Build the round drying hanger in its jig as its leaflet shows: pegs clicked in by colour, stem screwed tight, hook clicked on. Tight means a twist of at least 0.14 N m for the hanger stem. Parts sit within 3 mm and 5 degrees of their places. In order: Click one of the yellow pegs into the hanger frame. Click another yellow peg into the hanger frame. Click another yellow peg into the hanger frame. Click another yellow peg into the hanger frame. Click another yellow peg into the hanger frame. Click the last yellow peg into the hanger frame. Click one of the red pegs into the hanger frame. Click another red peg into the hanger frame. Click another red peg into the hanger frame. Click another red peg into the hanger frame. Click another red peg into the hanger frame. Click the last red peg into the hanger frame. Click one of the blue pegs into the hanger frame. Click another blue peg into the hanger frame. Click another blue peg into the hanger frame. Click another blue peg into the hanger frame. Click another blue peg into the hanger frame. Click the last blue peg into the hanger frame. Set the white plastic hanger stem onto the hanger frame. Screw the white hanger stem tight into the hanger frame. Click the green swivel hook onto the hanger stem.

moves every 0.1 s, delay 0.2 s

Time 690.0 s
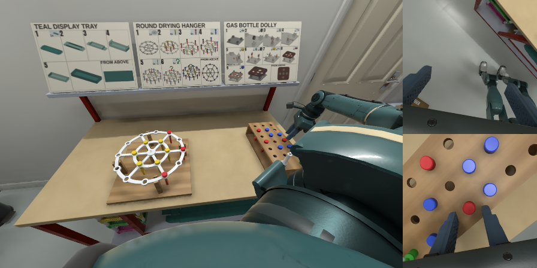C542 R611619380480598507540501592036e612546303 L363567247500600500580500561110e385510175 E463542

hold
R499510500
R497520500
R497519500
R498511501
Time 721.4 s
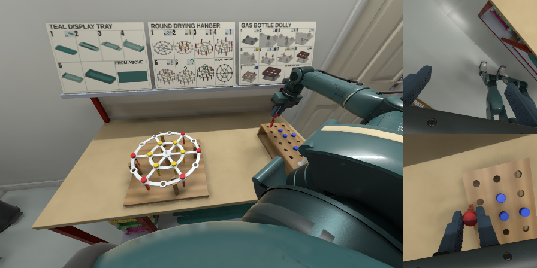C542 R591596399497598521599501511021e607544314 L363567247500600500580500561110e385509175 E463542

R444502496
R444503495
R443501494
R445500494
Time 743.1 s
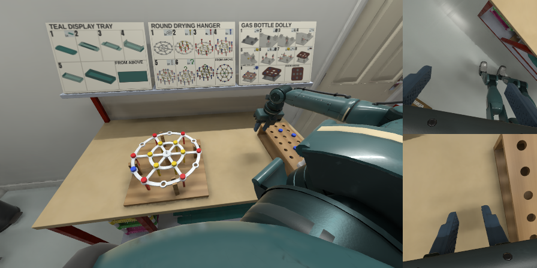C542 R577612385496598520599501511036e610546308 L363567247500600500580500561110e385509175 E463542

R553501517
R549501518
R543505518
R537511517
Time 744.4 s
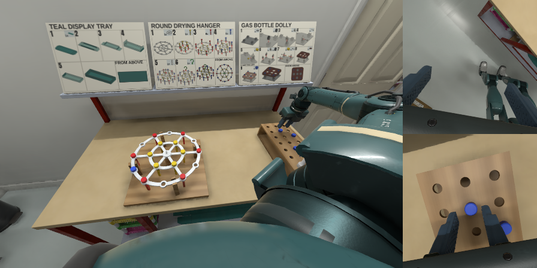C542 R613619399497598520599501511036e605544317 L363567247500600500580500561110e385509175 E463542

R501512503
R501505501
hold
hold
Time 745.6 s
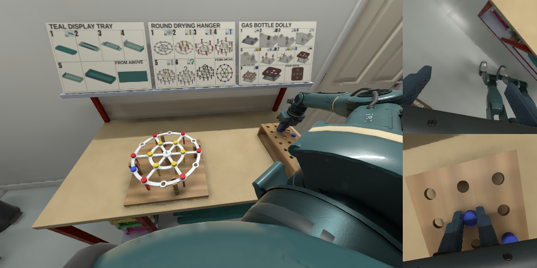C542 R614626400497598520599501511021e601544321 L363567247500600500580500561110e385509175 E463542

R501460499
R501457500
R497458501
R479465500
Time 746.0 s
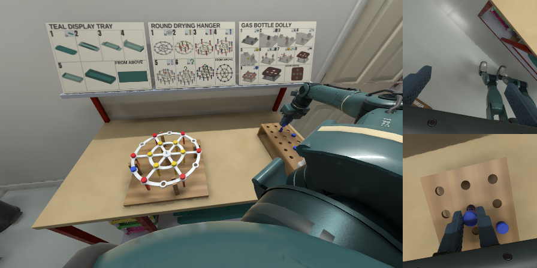C542 R614612400497598520599501511021e605544316 L363567247500600500580500561110e385509175 E463542

R459474499
R447486497
R444495495
R443500494
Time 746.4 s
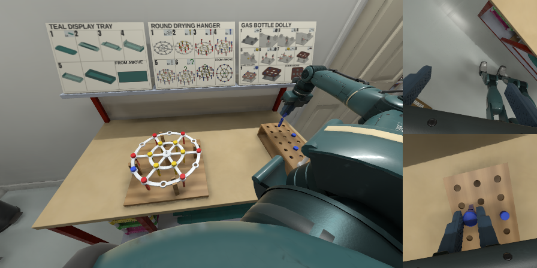C542 R605597400497598521599501511021e607544314 L363567247500600500580500561110e385509175 E463542

R443501494
R443500495
R442499497
R442500499
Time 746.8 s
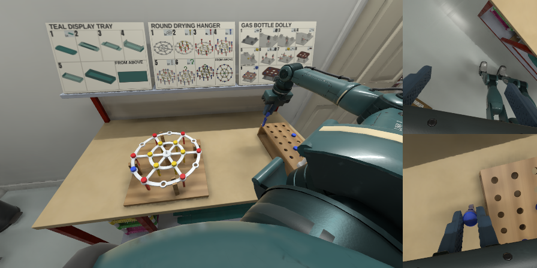C542 R578596398497598520599500511021e605543317 L363567247500600500580500561110e385509175 E463542

R443500499
R442500497
R440499496
R442499498
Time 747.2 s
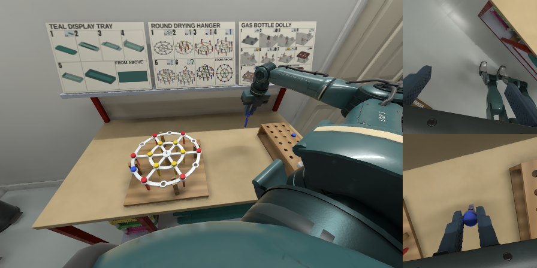C542 R553596397497598520599501511021e597540326 L363567247500600500580500561110e385509175 E463542

R443500499
R443500500e466492523
R441500499e461490523
R440500498
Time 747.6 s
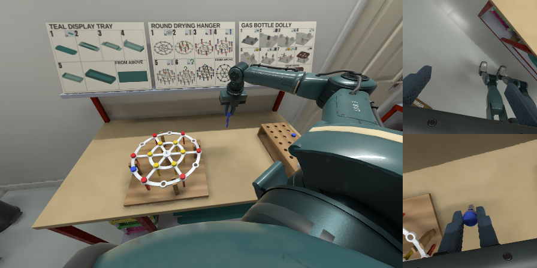C542 R531596396497598520599501511021e587538334 L363567247500600500580500561110e385509175 E463542

R440502496
R441503496
R443502497
R443501497
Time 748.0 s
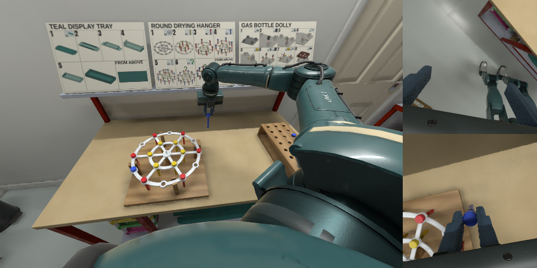C542 R506596395497598520599501511021e569535344 L363567247500600500580500561110e385509175 E463542

R442501496e448497507
R443500496
R445499497
R452503497
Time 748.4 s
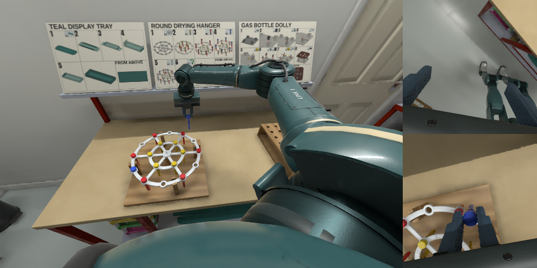C542 R481597394497598520599501511021e548535348 L363567247500600500580500561110e385509175 E463542

R460506498
R474510498
R486511499
R495508500
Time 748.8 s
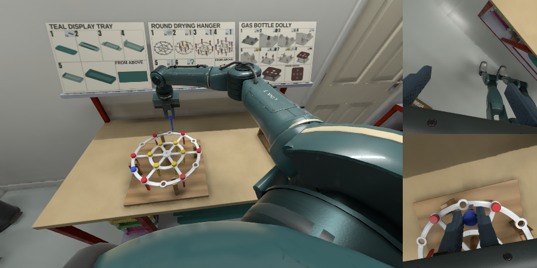C542 R460598393497598520599501511021e527537347 L363567247500600500580500561110e385509175 E463542

hold
hold
hold
R500505500
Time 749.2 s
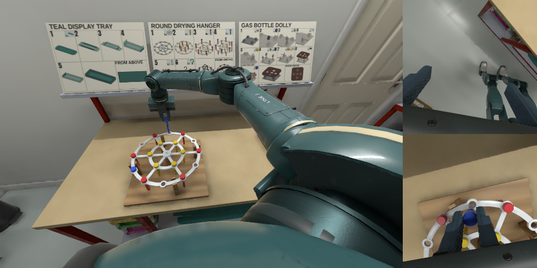C542 R456602393497598520599501511021e523539346 L363567247500600500580500561110e385509175 E463542

R501512501
R501520501
R500524501
R500526501
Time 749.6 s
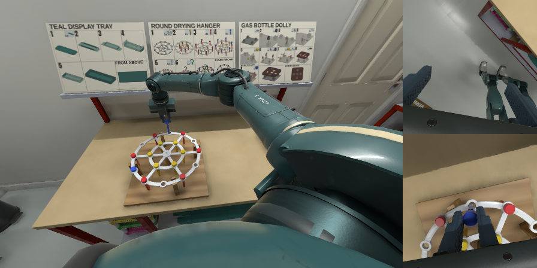C542 R456605393497598520599501511021e523540346 L363567247500600500580500561110e385509175 E463542

R500527501e496510498
R500525501
R499525501
R500523502
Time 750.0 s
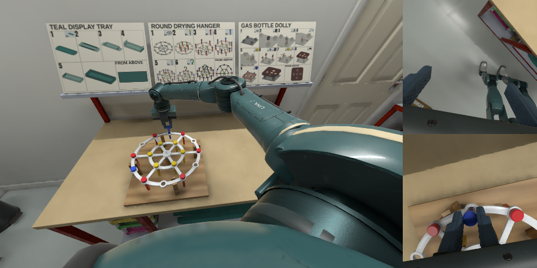C542 R456615394497598520599501511021e521546346 L363567247500600500580500561110e385509176 E463542

R500520502
R500516502
R500514502
R500514502
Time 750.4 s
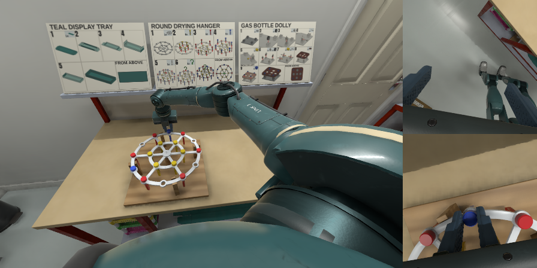C542 R456620394497598520599501511021e519548346 L363567247500600500580500561110e385509176 E463542

R500509502
R500500502
R500494502
R500493502
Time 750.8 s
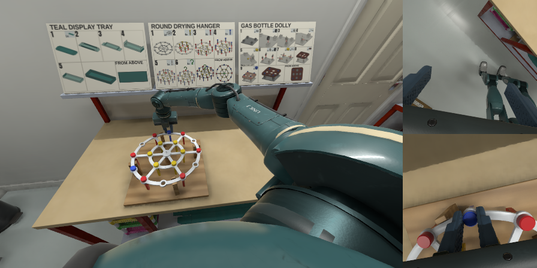C542 R456622394497598520599501511021e519549345 L363567247500600500580500561110e385509176 E463542

hold
hold
R500498501
R500499501500500500500
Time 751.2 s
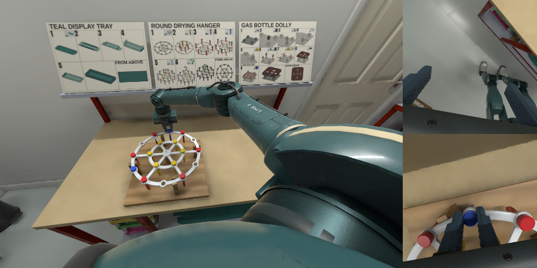C542 R456620394497598520599501511021e520548345 L363567247500600500580500561110e385509176 E463542

R500502500
R500505500500500500514
R500505500500500500511
hold
hold
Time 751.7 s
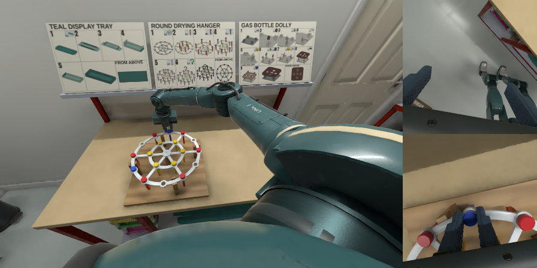C542 R456621394497598520599501511026e520549345 L363567247500600500580500561110e385509175 E463542

R500499500
R500492501
R501482502500500500504
R502469501
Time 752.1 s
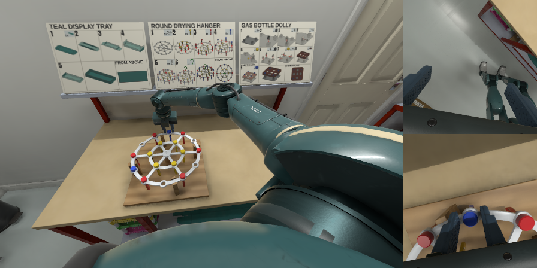C542 R456621394497598520599501511032e520549345 L363567247500600500580500561110e385509175 E463542

R506458500e512475505
R516454497
R528459494
R541474491
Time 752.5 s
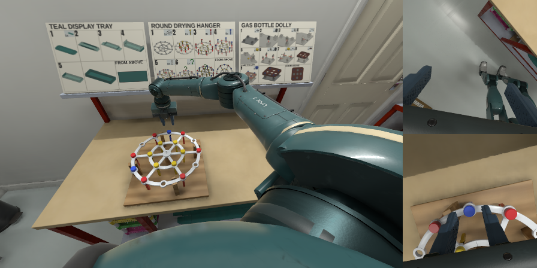C542 R459604394497598521599501511036e526539347 L363567247500600500580500561110e385509175 E463542

R551489489
R554499488
R553501487e556498494
R553501486e554497490
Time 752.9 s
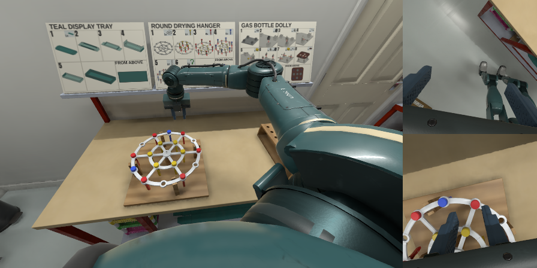C542 R476597390497598521599501511036e543535348 L363567247500600500580500561110e385509175 E463542

R554501485
R554501485
R552501485
R551500486
